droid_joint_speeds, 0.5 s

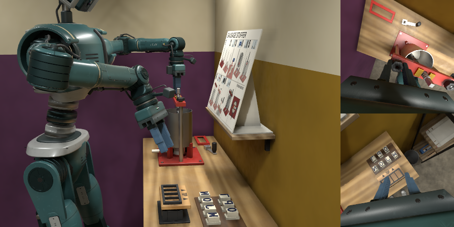R joints 86 70 -100 136 -127 78 86, 392 -266 1026, 41 -10 -91, -23 -97 0, 40. L joints 112 84 -109 114 -87 91 -130, 371 405 1086, 0 -1 -100, 35 -94 0, 28. Torso joints 500. Base. Camera 504 -1284 1326, -10 98 -20, 100 9 -1

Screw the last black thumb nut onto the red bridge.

[0.00, 0.00, 0.00, 0.00, 0.00, 0.00, 0.00, 0.63, -0.03, -0.01, 0.03, 0.00, 0.00, 0.01, -0.38, 0.79, 0.000, 0.000, 0.000, 0.000]
